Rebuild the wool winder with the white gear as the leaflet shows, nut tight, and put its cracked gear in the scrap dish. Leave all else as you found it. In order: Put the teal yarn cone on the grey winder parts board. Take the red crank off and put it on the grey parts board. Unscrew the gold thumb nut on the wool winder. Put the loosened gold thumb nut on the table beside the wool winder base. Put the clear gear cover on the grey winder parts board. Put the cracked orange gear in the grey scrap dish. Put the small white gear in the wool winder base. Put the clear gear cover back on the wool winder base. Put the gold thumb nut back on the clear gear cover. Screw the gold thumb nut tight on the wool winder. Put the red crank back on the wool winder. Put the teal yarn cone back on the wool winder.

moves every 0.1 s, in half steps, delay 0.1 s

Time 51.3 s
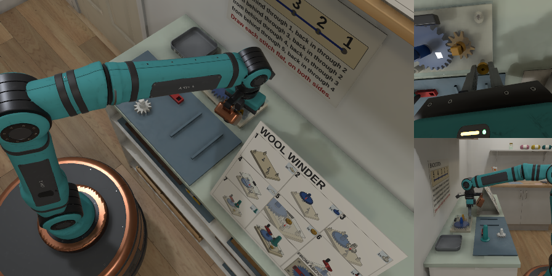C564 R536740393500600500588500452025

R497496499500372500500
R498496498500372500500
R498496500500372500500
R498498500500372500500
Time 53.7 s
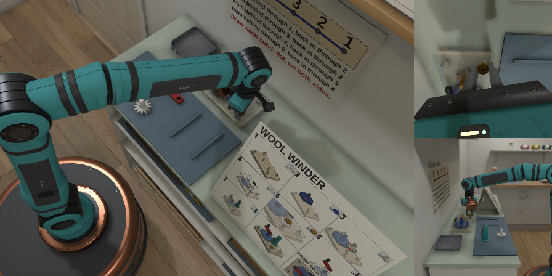C564 R536739393500600500463500407024

R499496498500408500500
R498496500500452500500
hold
hold
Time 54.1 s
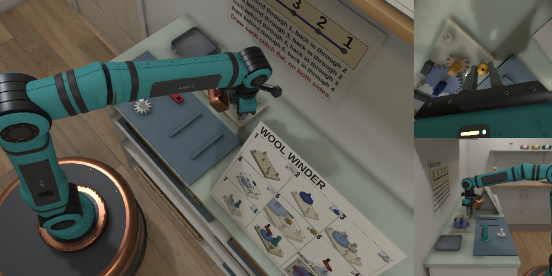C564 R536739393500600500513500401025

hold
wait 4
R498496500500502500515
R498496500500512500509
R498496500500550500500
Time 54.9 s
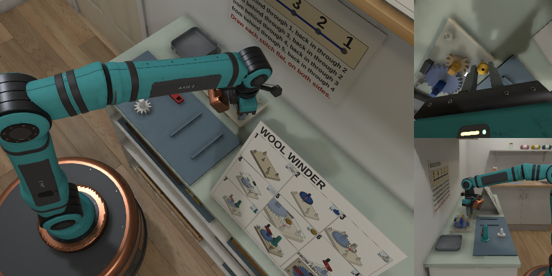C564 R536739393500600500513500401035

R498498500500590500500
R498498500500618500500
R498498498500626500500
R499498498502626499500
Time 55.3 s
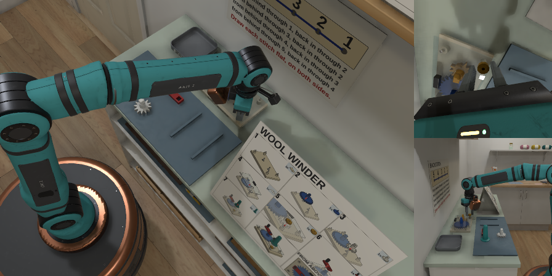C564 R536739393500600500458500409034

R499498498502626499500
R499498499500626500500
R498496499500628500500
R498496499500628500500
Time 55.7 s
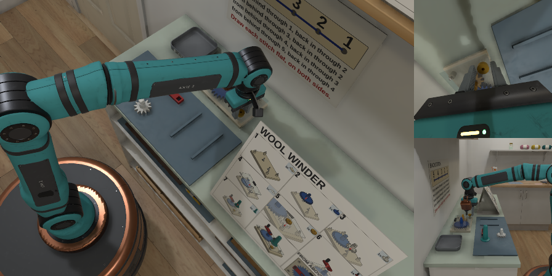C564 R536739393500600500406500467034

R498496500500628498500
R498498500500626500500
R498498500500626500500
R497498499500626500500
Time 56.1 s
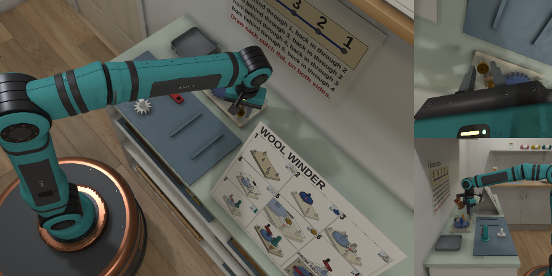C564 R535739393500600500411500545034

R499498498499628498500
R499498499500628500500
R498498499500626500500
R498498499500626500500
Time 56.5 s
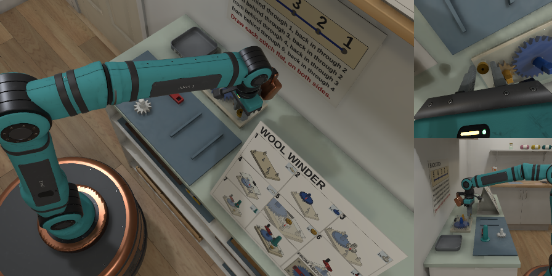C564 R535739393500600500461500592034

R498498500498626500500
R498498500500628500500
R498498498500628500500
R497496499500626500500
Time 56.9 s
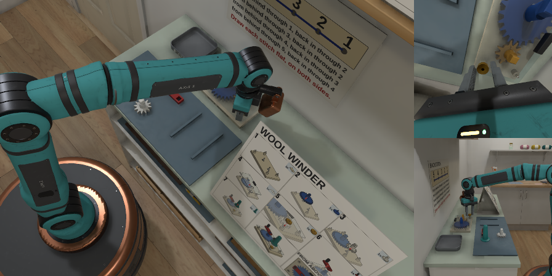C564 R535739394500600500548500588034

R499496498499626498500
R500496500499626499500
R498498499500628500500
R498498499499628502500
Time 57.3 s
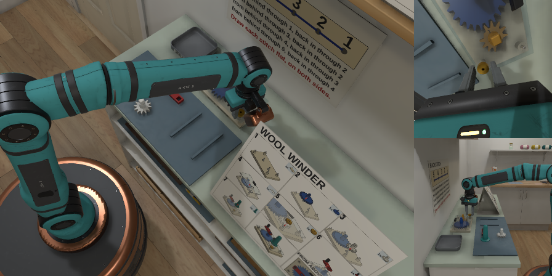C564 R536739394500600500596500527034

R498498500500628502500
R498498500500626500500
R498498500500626500500
R497498499500606500500
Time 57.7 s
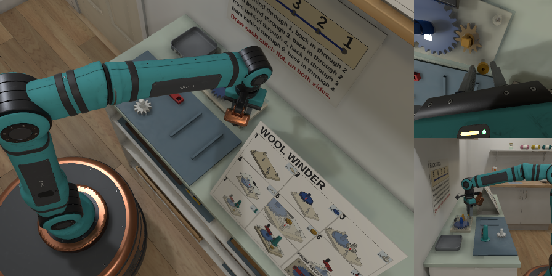C564 R536739394500600500586500449034

R499498498500564500500
R499498499500526500500
hold
hold
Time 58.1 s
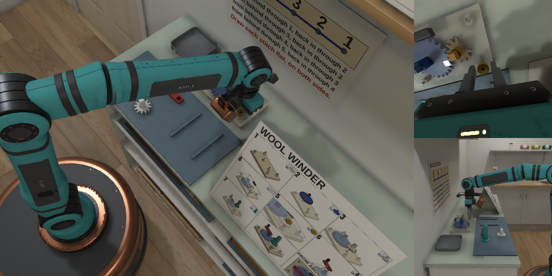C564 R536739393500600500561500421034

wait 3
R498498499
hold
hold
R498498499500500500485
hold
hold
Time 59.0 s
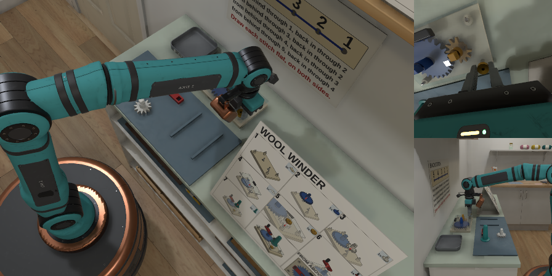C564 R536739393500600500561500421023

hold
R498498499500480500500
R498498499500438500494
R498498499500398500500
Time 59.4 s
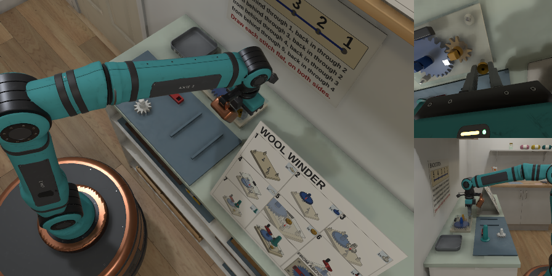C564 R536739393500600500571500430023

R499498499500378500500
R499498498500374500500
R499498498500372500500
R500498498500372500500
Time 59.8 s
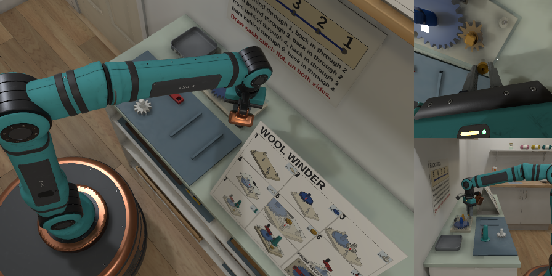C564 R536739393500600500600500500023

R498498498500372500500
R498498500500374500500
R498498499500374500500
R498498499500372500500
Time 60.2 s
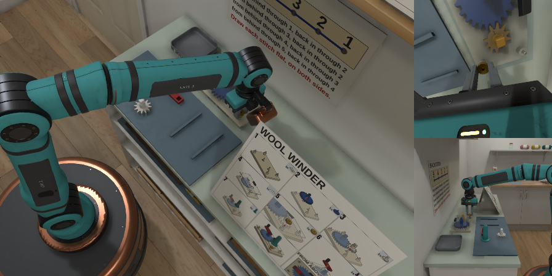C564 R536739393500600500576500565023

R499498499500372500500
R499498498500372500500
R499498498500372500500
R498498498500372500500
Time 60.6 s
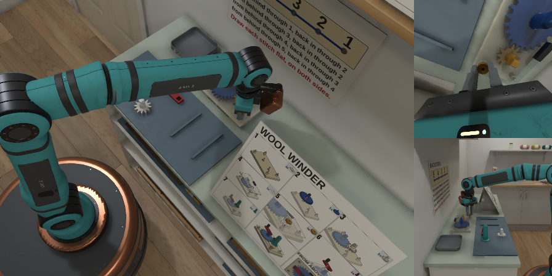C564 R536739393500600500496500600023

R498498500500372500500
R498498500500374500500
R498498499500374500500
R498498499500372500500
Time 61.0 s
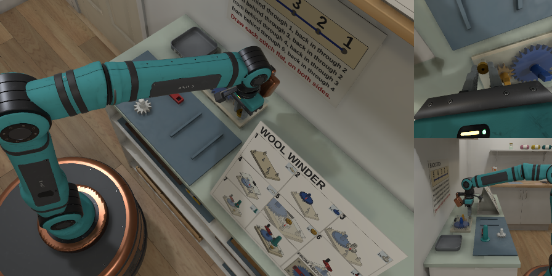C564 R536739393500600500425500566023

R499498499500372500500
R499498498500372500500
R499498498500372500500
R498498498500372500500
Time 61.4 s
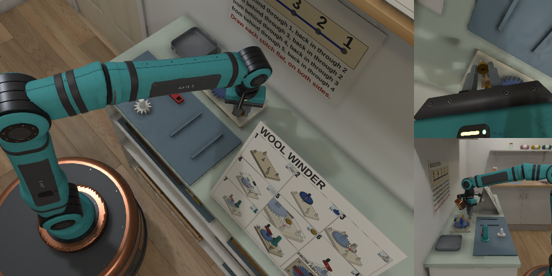C564 R536739393500600500400500492023

R498498498500372500500
R499498498500374500500
R499498497500374500500
R498498499500372500500
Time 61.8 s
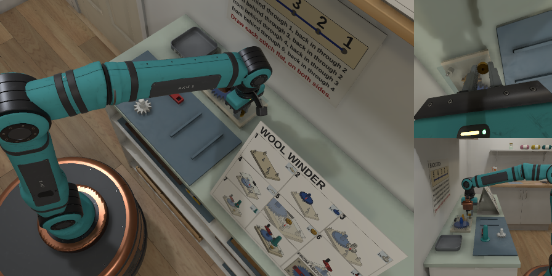C564 R536739393500600500429500429023

R499498498500372500500
R499498498500376500500
R499498498500410500500
R500498498500452500500
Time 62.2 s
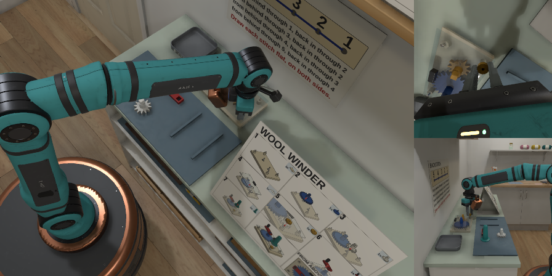C564 R536739393500600500506500400023

hold
hold
hold
R498498498500504500514
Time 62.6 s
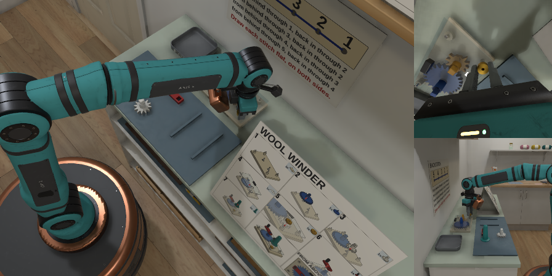C564 R536739393500600500513500401023

R498498498500512500511
R498498500500550500500
R498498500500590500500
R498498500500618500500
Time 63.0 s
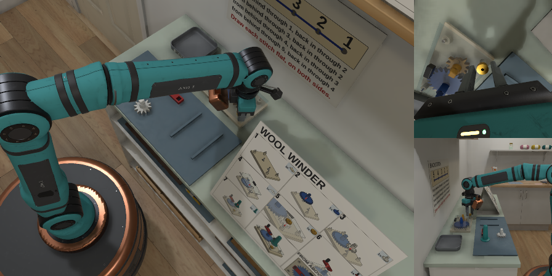C564 R536739393500600500486500401034

R498498500500626500500
R498496501500626500500
R497496499500626500500
R499498499500628500500
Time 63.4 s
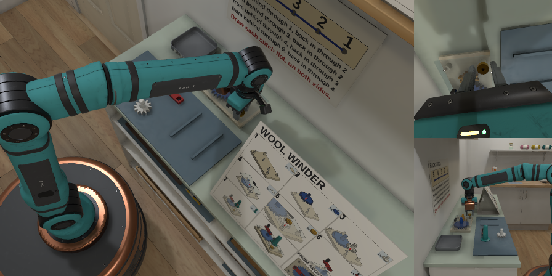C564 R536739393500600500420500440034

R498498499500628500500
R498498499500628500500
R498496500500626500500
R498498498500626500500
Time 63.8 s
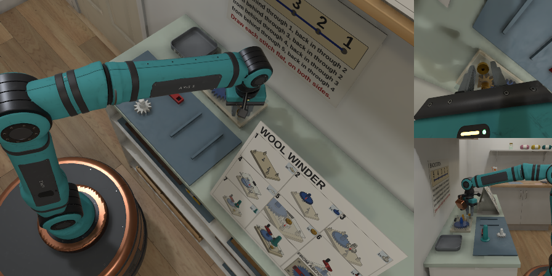C564 R535739393500600500401500517034

R498498498500626498500
R497498499499628498500
R497496499500628500500
R499496499500628500500
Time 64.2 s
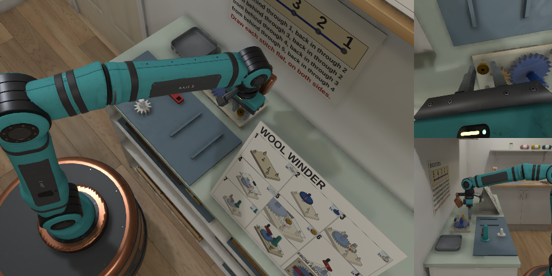C564 R535739393500600500444500583034

R500498500500626500500
R500498500500626500500
R498498500500626500500
R498498498500626500500
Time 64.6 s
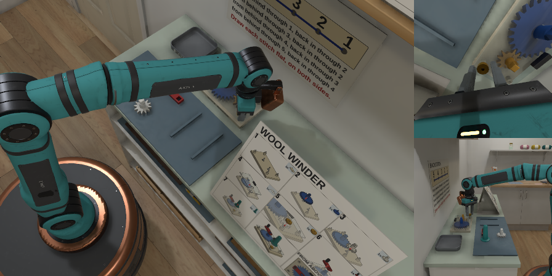C564 R536739393500600500520500598034

R498498498498626500500
R497498499498628501500
R498498501500628500500
R500498500500628500500
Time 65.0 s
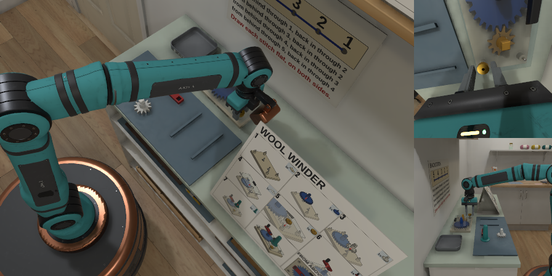C564 R536739393500600500584500554034

R498496499500626500500
R499498497500626500500
R498496500500626500500
R498498500500628500500
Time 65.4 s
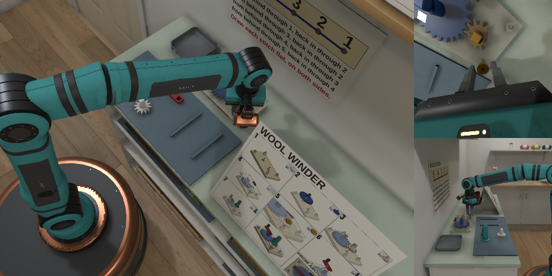C564 R536739393500600500597500477034

R498498500500628500500
R499498498500606500500
R499496498500564500500
hold
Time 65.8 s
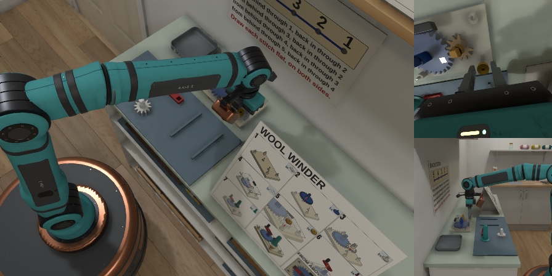C564 R536739393501600500562500422034

hold
hold
R498498499500500500484
hold
hold
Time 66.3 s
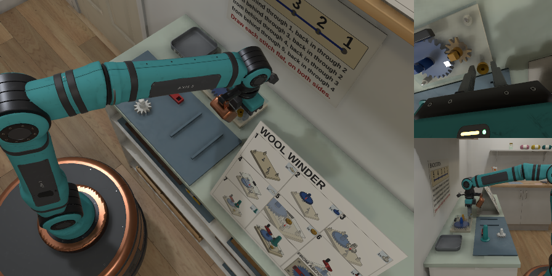C564 R536739393500600500560500420025

hold
R498498499500494500500
R498498499500458500492
R498498499500414500500
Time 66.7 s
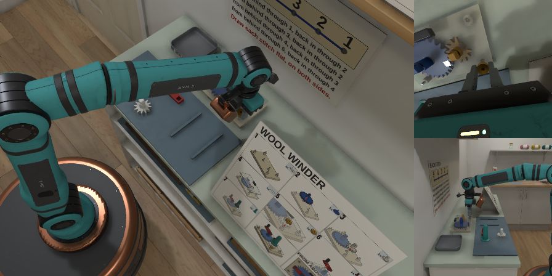C564 R536739393500600500566500425025

R498498499500382500500
R497498500500372500500
R497498499500370500500
R498498501500370500500
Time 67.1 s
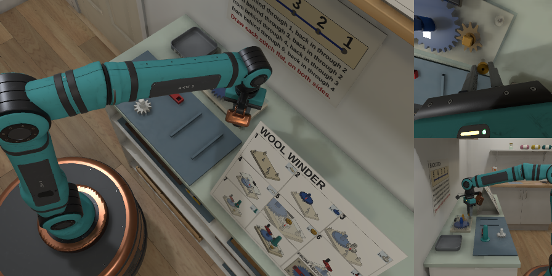C564 R536739393500600500600500492025

R498498500500370500500
R498498500500370500500
R498498499500368500500
R498498499500368500500
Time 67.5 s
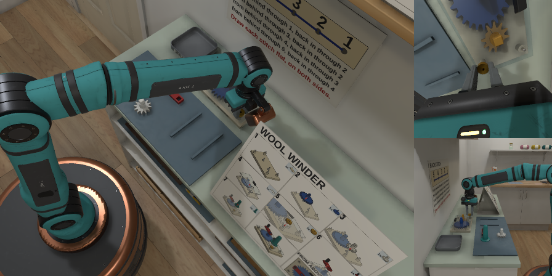C564 R536739393500600500574500568025

R499498499500368500500
R499498498500370500500
R497498499500370500500
R498498498500370500500
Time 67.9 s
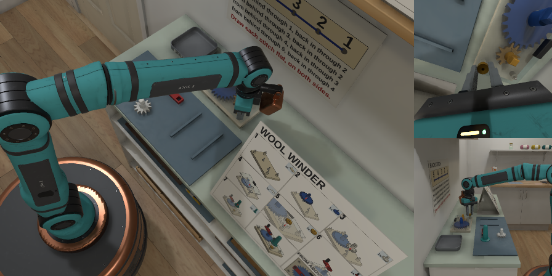C564 R535739393500600500500500600025

R498498500500368500500
R498498500500368500500
R498498499500370500500
R498498499500370500500
